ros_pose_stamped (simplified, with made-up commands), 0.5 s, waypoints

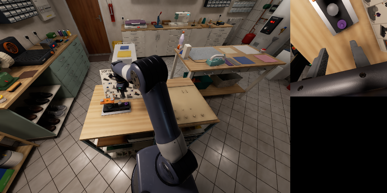R 544 225 213, 0 0 -100, 97 -25 0, 45. Base. Head -8 49. Camera 19 143 754, 65 -10 -75, -15 -99 0
pose: {position: {x: 0.5437, y: 0.2255, z: 0.2133}, orientation: {x: 0.791, y: 0.612, z: -0.003, w: 0.001}}
gripper: {position: 0.0454}
base: {forward: 0.0000, left: 0.0000, turn_left: 0.000}
head: {pan: -0.146, tilt: 0.850}

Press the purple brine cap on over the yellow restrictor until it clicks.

finished: true
